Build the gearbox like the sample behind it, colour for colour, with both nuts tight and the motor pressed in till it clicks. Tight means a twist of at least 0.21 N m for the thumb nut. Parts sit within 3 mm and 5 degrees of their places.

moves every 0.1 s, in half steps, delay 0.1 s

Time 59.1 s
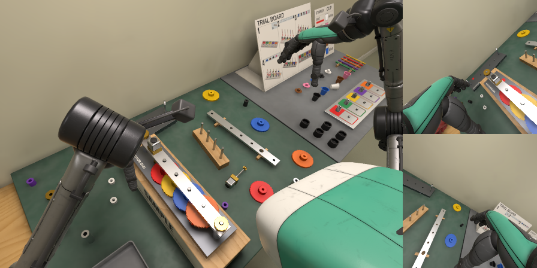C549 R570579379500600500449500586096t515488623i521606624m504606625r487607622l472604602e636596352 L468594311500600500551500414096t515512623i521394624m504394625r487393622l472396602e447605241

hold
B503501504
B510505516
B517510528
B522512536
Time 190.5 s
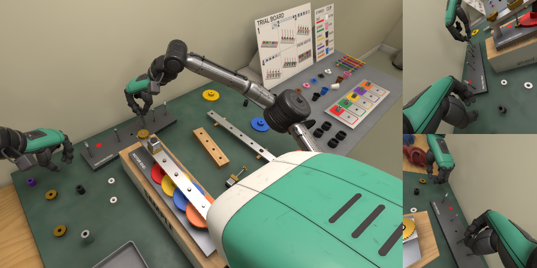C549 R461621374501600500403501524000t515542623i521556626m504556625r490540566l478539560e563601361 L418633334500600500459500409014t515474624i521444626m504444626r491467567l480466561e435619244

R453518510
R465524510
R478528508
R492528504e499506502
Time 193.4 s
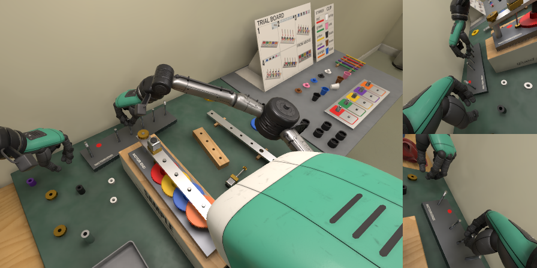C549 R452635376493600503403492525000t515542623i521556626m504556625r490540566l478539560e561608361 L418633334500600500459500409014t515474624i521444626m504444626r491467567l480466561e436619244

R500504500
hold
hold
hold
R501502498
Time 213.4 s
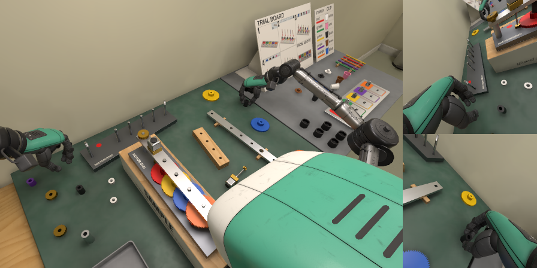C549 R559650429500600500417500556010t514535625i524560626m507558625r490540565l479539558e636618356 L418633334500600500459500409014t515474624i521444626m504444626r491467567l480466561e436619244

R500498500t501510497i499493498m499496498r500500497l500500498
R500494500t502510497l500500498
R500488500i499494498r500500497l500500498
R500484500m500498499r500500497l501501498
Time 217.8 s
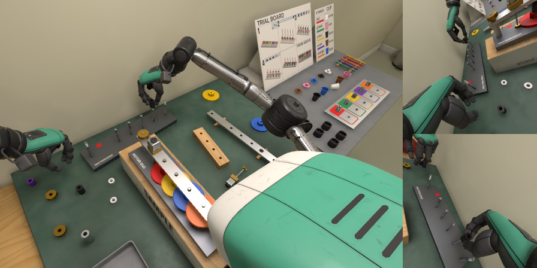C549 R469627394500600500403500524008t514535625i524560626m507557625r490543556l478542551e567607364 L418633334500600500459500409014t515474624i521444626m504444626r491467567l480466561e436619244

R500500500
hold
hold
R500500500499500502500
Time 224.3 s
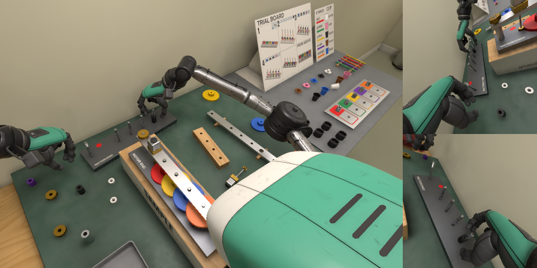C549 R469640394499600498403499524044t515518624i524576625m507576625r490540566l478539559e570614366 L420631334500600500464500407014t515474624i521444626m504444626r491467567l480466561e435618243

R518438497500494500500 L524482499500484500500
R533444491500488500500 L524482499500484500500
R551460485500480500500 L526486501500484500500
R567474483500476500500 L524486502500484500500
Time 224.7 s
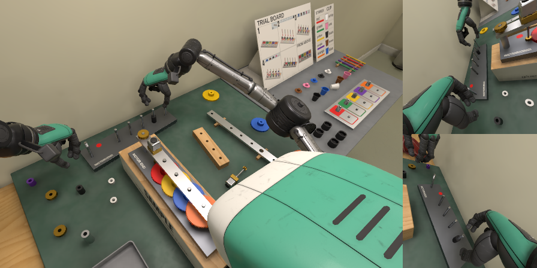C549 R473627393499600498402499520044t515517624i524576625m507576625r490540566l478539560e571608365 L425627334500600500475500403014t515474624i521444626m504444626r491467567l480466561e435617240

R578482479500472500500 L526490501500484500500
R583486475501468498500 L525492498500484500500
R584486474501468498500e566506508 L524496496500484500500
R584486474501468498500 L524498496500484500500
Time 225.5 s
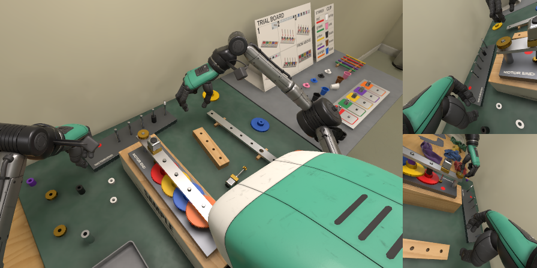C549 R506619383499600500403499476044t515517624i524576625m507576625r490540566l478539560e598612369 L436626334500600500499500400014t515474624i521444626m504444626r491467567l480466561e434617236

R558500468498468499500 L525506495500484500500
R548504467498468499500e532504496 L525506495500484500500
R541508466498468499500 L524504496500486500500
R537512465498468499500 L520502498500488500500
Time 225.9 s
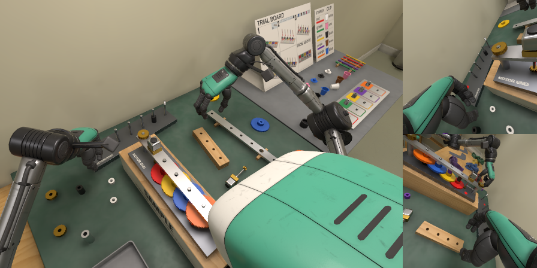C549 R519619376500600500412500453044t515517624i524576625m507576625r490540566l478539560e606614368 L442627333500600500512500401014t515474624i521444626m504444626r491467567l480466561e434617234

R535512464498470499500 L514500499500492500500
R535510461498470499500 L508500499500496500500
R536510460500468500500 L506500499
R535512461500468500500
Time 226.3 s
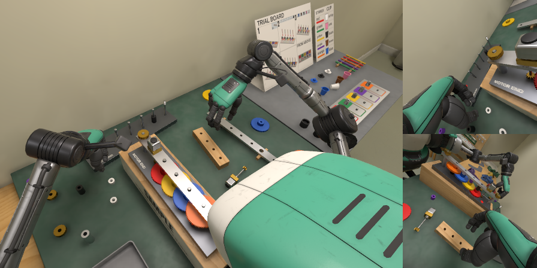C549 R527622368500600500425500434044t515517624i524576625m507576625r490540566l478539560e611616367 L445628332500600500518500402014t515474624i521444626m504444626r491467567l480466561e434617234

R538512461498468499500
R538512461498470499500
R536512463498470499500
R535512464498468499500e518500494
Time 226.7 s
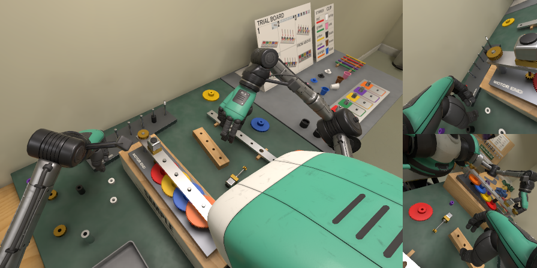C549 R535624359499600500443500418044t515517624i524576625m507576625r490540566l478539560e615618366 L445628332500600500518500402014t515474624i521444626m504444626r491467567l480466561e434617234

R535510464498468499500
R536512463498470499500
R536516460500470500500
R537520455500470500500
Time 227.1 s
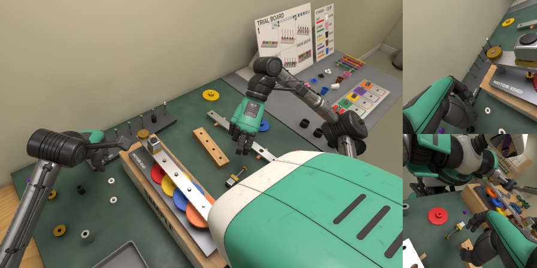C549 R543627351500600500464500407044t515517624i524576625m507576625r490540566l478539560e619619365 L445628332500600500518500402014t515474624i521444626m504444626r491467567l480466561e434617234

R538528448498472499500
R540534442498474499500 L500498500500498500500
R537534443498476499500
R532532446500478500500
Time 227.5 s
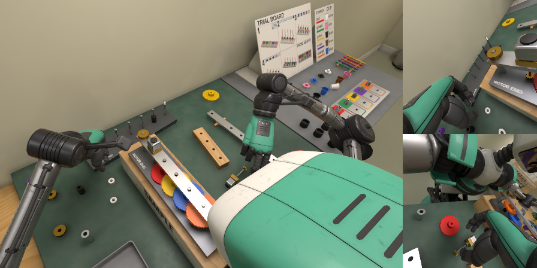C549 R552634339500600500487500401044t515517624i524576625m507576625r490540566l478539560e627621361 L445628333500600500519500402014t515474624i521444626m504444626r491467567l480466561e434617234

R527528455500482500500
R521522465498486499500
R515516476498490499500
R509510486
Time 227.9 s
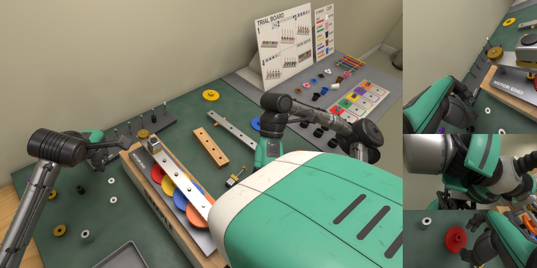C549 R557640330500600500500500400044t515517624i524576625m507576625r490540566l478539560e630621359 L445628332500600500519500402014t515474624i521444626m504444626r491467567l480466561e434617234

R502502494500498500500
hold
R500500500
hold
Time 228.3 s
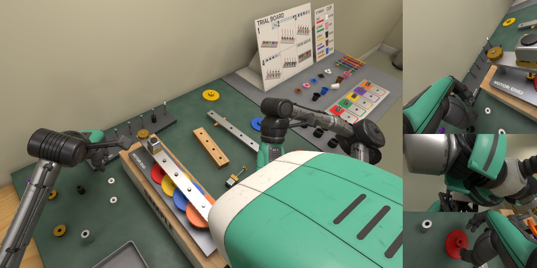C549 R558640328500600500502500400044t515517624i524576625m507576625r490540566l478539560e630621359 L445628333500600500519500402014t515474624i521444626m504444626r491467567l480466561e434617234

hold
Lt500504501i500493502m500497501
Lt499516502i501477503m500484503r500499500
Lt500526501i502463501m501472503r500498500l500498499
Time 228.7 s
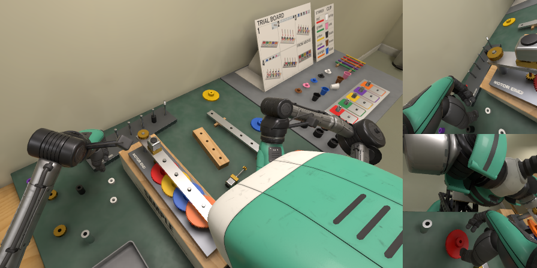C549 R558641329500600500502500400044t515517624i524576625m507576625r490540566l478539560e631621359 L445628333500600500519500402019t515475625i521440627m504443626r491467567l480466561e434617234

Lt500533498i502461497m502461500r500496500
Li502471495m502465497r499494499l499497498
Lt500515497i501485497m501476496l499497499
hold
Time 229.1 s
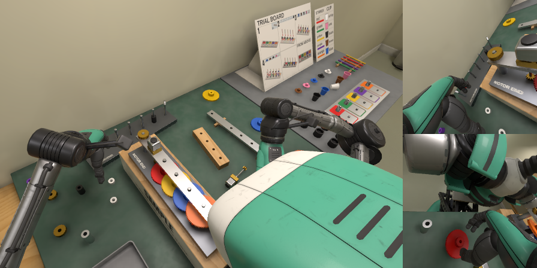C549 R558641329500600500501500400044t515517624i524576625m507576625r490540566l478539560e631621359 L445628333500600500519500402096t515510624i524396624m506398626r490462566l479463559e434617234

Lr500498500
Ll500499500
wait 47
R500502500 L500502497t500491501i500506501m500505500
R500504500 L500504497t500485501i500511501m500510500
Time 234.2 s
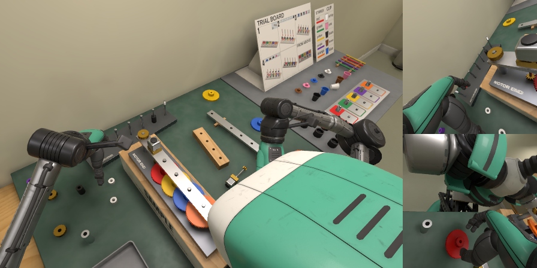C549 R558641329500600500501500400044t515517624i524576625m507576625r490540566l478539560e631621359 L445628333500600500519500402096t515512623i524395624m506394625r490460566l479461559e434617234

R500510500 L500508500t500484501i500513500m500513500
R500514500 L502514501t500486501i500511500m500513501
R500518500 L502520501t500486500i500511500m500513500e499502492
R502520501 L500524500t500487500i500513500m500512500
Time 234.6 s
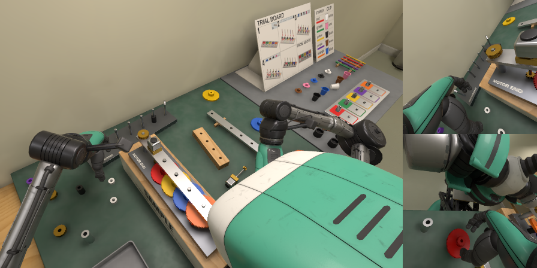C549 R558643329500600500502500400044t515517624i524576625m507576625r490540566l478539560e631622359 L445630332500600500519500402073t515496624i524409625m506407625r490460566l479461559e434618234

R502524501 L498526499t500488500i500512500m500512500
R500524500 L500532497t500490500i500512500m500512500
R499520502 L500534497t500498500i500505500m500511500
R499516502 L500536497t500498500i500505500m501505500
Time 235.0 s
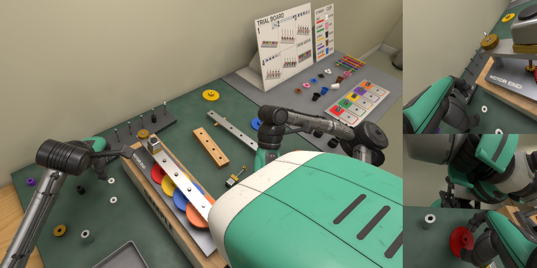C549 R558648329500600500501500400044t515517624i524576625m507576625r490540566l478539560e633623358 L445636332500600500519500402043t515481625i524423625m506422625r490460566l479461559e434620231

R500510500 L498534499t500499500i500502500
R500506500 L500534500t501486497i499508499m500505498r500500498l500500499
L502532501t500499500i500501500m500501500r500500501l501500500
L500532500t501489498i500506499m500507499r500500499l500500499
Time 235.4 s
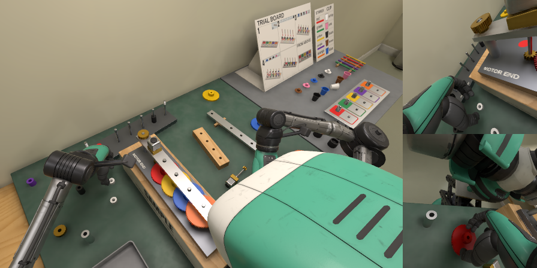C549 R558651329500600500502500400044t515517624i524576625m507576625r490540566l478539560e633623357 L445643332500600500519500402033t515477624i523429625m507428625r490460566l479461559e434623229

L500530500t500505501i501498500m500499501r500500501l500500501
Ri499500500 L500526500
L499520502
L500516500
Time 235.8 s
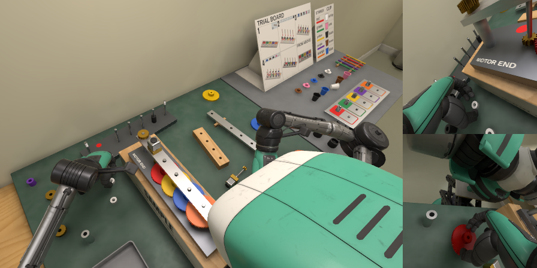C549 R558651329500600500501500400044t515517624i524576625m507576625r490540566l478539560e633623357 L445650332500600500519500402029t515474624i524431625m506431625r490460566l478461559e434625228

L501512498m500499500
Ri500500501 L500506500
hold
Lt500501500
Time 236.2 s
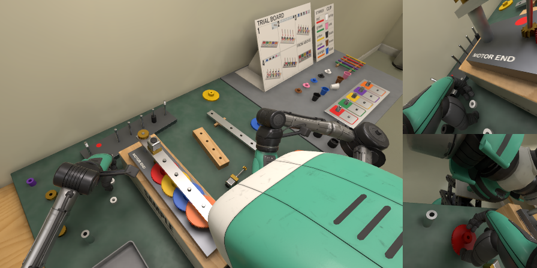C549 R558651329500600500501500400044t515517624i523576625m507576625r490540566l478539560e633623357 L445652332500600500519500402032t515476624i524429625m506429625r490460566l478461560e434626228

Ri501500500
R500502500
Rt500503500i501496499m500498500 Lt499499500i500502500m500502500
Rt500505501i500494500m500496501 Lt500497500i500504500m500504500
L500502500
Rt500504500i500495500m500495500 Li500504500m500504500
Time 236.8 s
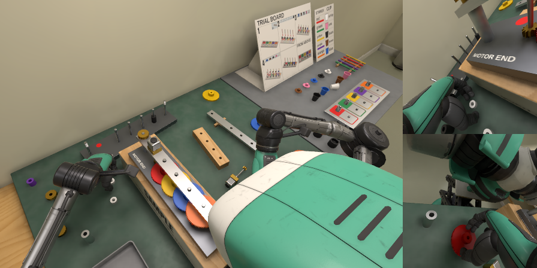C549 R558651329500600500501500400040t515519624i524574625m507575625r490540566l478539560e633623357 L445652332500600500519500402031t515477624i524431625m506431625r490460566l478461560e434626228

Rt500506500i500494500m500494500 Lt500496500i500504500m500504500
Rt500507500i500494500 Li500504500m500504500
Rt500506500i500494500m500495500 Li500504500m500504500
Rt500507500i500494500m500495500 Lt500495500i500504500m500504500
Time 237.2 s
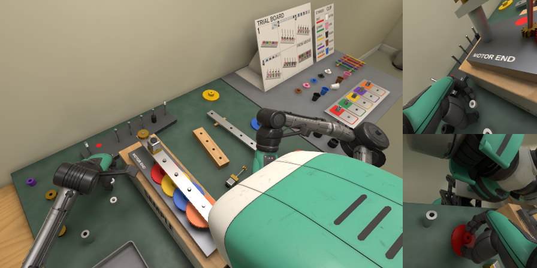C549 R558650329500600501501501400028t515524625i524566626m507568625r490540566l478539560e633623357 L445652332500600500519500402024t515475624i524437625m506436625r490460566l478461560e434626228

Rt500507499i500499500m500495500 Li500504500m500504500
Rt500507499m500495500 Lt500495500i500504500m500505500
Rt500507500m500494500 Lt500494500i500504500m500505500
Rt500501500i500498500m500499500 Lt500493500i500504500m500505500
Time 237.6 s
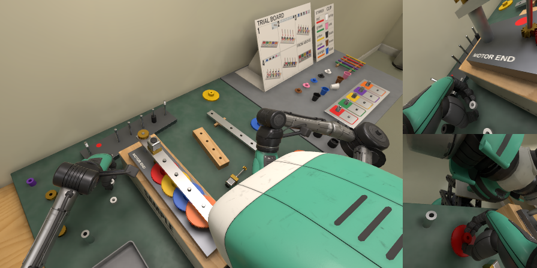C549 R558651329500600500502500400019t515530625i524564626m507562626r490540566l478539560e633623357 L445652332500600500519500402017t515473625i524441625m506442625r490460566l478461560e434626228

Rt501505499i499495499m499498499r500500499l501500499 Lt500493499i500504500m500505500
Rt501509497i499493498m499496498r500500497l501500497 Lt500497499i499505500m500505500
Rt501512496i499493498m499494497 Lt500494499i499501500m500501500
R500500500r500500497e504492498 L500502500t500489497i499502498m500502498r500500499l500500499
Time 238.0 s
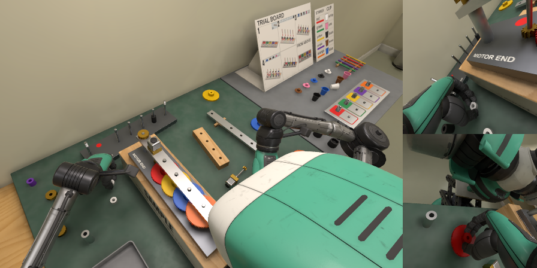C549 R558650329500600500502500400017t515530625i524563626m506562626r490540565l479539559e633623357 L445652332500600500519500402012t515472625i524444626m506445626r490460566l478461560e434626228

R500498500t501512497i499492498m500494498r500500497l501500498 L500500500t501484496i499503498m500503497r500500497l501500497
R500494500l501500498 L500496500t501484496i499505498m499505497
R500490500r500500497l500500498 L500490500t501487497r500500497
R499486502r500501497l500500498 L500486500i498507497r500500497l501500497
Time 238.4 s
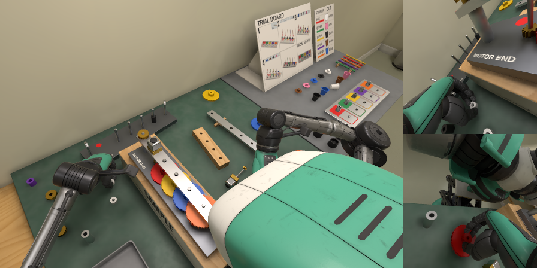C549 R558650329500600500502500400016t515531624i524562626m506561625r490540562l479539556e633622357 L445652332500600500519500402009t516468624i524443625m506445625r490460564l479461557e434626228

R500486500 L500484500t499492497i499506498
R501484498r500501497l500501498 L501482498t498494498i499503499r500500497
R501482498 L501484498r500500497l500500498
R500484500 L500486500
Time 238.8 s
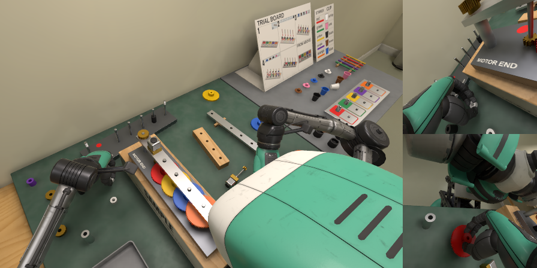C549 R558647329500600500501500400016t515531625i524562626m506561625r490541559l479540554e633622358 L445649332500600500519500402007t516467624i524446625m505445625r490460561l479461555e434625228

R500486500r500501499l500501498 L499488502r500499498l500499498
R500488500 L500490500
R500492500 L500492500
R500496500r500501499l500501499 L500494500t498493498i500501499r499499499l500499499
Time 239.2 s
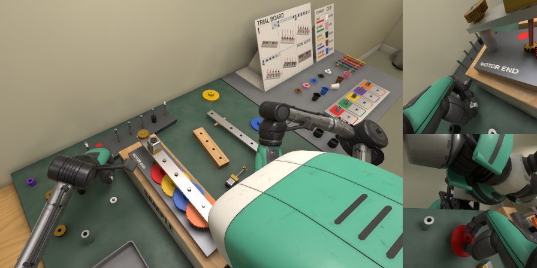C549 R558644329500600500501500400016t515531625i524562626m506561625r490541557l478541551e632621358 L445646332500600500519500402007t516468624i523446625m505445625r491459558l479460552e434624229

R500498500 L501496498
hold
Lt498493498r500499499
hold
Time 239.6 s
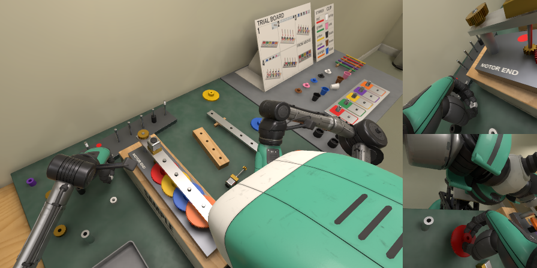C549 R558643329500600500501500400016t515531625i524562626m506561625r490542556l478542551e631621358 L445645332500600500519500402007t516467624i523446624m505445625r490459557l479459552e434624229

hold
R499496502500502500500 L500496500t497494498i500501500
R495490506t501511497i498494498m500496498r500501500 L500490500
R493484512500506500500 L500482500
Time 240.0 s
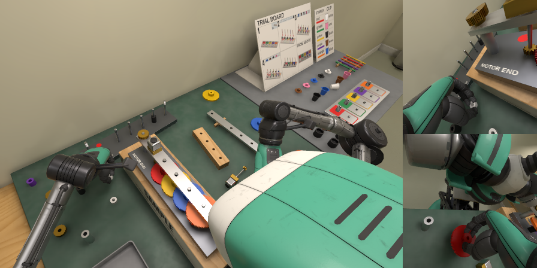C549 R558643330500600500501500400016t515531625i524562626m506561625r490542556l478542551e631621359 L445645332500600500519500402007t515468624i524445624m505445625r490458557l479459552e434624229

R487478518500508500500 L500476500t499495499m500504498r500500501l500500501e498486506
R482472524500512500500t501510497 L500468500
R477470533500514500500m500496499e484494510 L499460502t500495499
R473468542500518500500 L500450503
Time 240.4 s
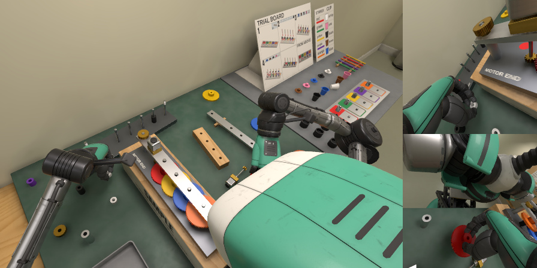C549 R555639333500600500495500400016t515531625i523562626m506561625r490543556l478542550e628622360 L444640332500600500519500402007t514468624i524446624m506445625r490458557l478459552e434622230

R466470550500522500500 L501448506
R458478556500526500500 L501458514500502500500
R453488560500526500500 L501466521
R450492563502528501500 L503476531500502500500
